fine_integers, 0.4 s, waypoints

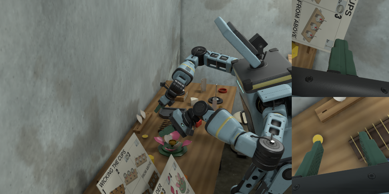R 551 -260 177, 48 -31 -82, -55 -83 -1, 61. L 531 333 342, 82 -8 -57, 56 -4 82, 0. Base. Camera 516 1651 1096, 6 -91 -40, -100 -5 -2
55102,-26044,17662,27277,-8237,8652,6124,53082,33279,34169,16896,15550,8107,0,0,0,0

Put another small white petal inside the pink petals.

60354,-39265,14349,28820,-4645,9258,6124,53097,33282,34107,16904,15566,8107,0,-2,-7,-1
